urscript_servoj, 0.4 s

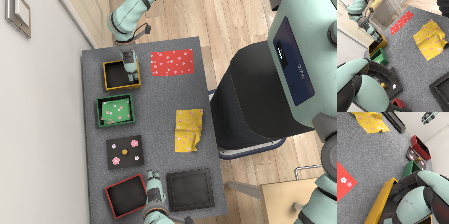R joints 45 54 -44 90 110 -69 -32, 497 -194 32, 0 0 -100, 18 98 0, 31, tips 13 18 104, 18 61 106, 3 61 105. L joints 51 61 -40 94 125 -84 -31, 498 216 121, 0 0 -100, -4 100 0, 52, tips 12 -7 104, 18 -72 105, 3 -72 105. Torso joints 212. Base. Camera 440 169 918, -3 -21 -98, -97 23 -2
servoj([0.7856, 0.9382, -0.7701, 1.5794, 1.9194, -1.2108, -0.5648]) # right
rq_move(157) # right
set_thumb([0.013, 0.018, 0.104]) # right
set_index([0.018, 0.061, 0.106]) # right
set_middle([0.003, 0.061, 0.105]) # right
servoj([0.8943, 1.0563, -0.6969, 1.6389, 2.1829, -1.4605, -0.5483]) # left
rq_move(90) # left
set_thumb([0.012, -0.007, 0.104]) # left
set_index([0.018, -0.072, 0.105]) # left
set_middle([0.003, -0.072, 0.105]) # left
set_torso([0.212])
set_base([0.000, 0.000, 0.0000])

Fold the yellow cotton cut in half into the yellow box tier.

servoj([0.7622, 0.9551, -0.7700, 1.6249, 1.9030, -1.1949, -0.5476]) # right
rq_move(158) # right
set_thumb([0.013, 0.017, 0.104]) # right
set_index([0.018, 0.060, 0.106]) # right
rq_move(89) # left
set_index([0.018, -0.071, 0.105]) # left
set_base([0.000, 0.000, -0.0002])
